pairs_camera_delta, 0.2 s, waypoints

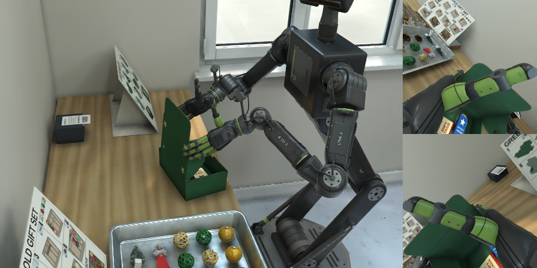R -45 -46 1605, -23 74 -63, -92 4 39, 96, tips 122 2 32, 26 142 100, 6 147 108, -17 140 103, -32 110 98. L -15 -3 1532, -75 -3 67, 54 -62 57, 96, tips 122 -1 32, 26 -142 99, 5 -144 111, -17 -140 102, -37 -115 94. Base. Camera 1791, 2 -86 -51

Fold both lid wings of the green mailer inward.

R: position x=+3 y=+2 z=-4 rotation rx=-0.5 ry=-1.0 rz=-0.9 thumb thumb_x=-1 thumb_y=-1 thumb_z=-1 index index_x=+1 index_y=+0 index_z=+0 middle middle_x=+0 middle_y=-7 middle_z=+6 ring ring_x=+2 ring_y=-13 ring_z=+10 little little_x=+0 little_y=-14 little_z=+8 | L: position x=-1 y=-3 z=+4 rotation rx=+0.7 ry=+0.8 rz=+0.8 grip=-1 thumb thumb_x=+0 thumb_y=+1 thumb_z=+0 index index_x=+0 index_y=+0 index_z=+0 middle middle_x=-1 middle_y=+4 middle_z=+3 ring ring_x=+2 ring_y=+2 ring_z=+2 little little_x=+1 little_y=-2 little_z=-1 | base forward=+0 left=+0 turn_left=+0.0
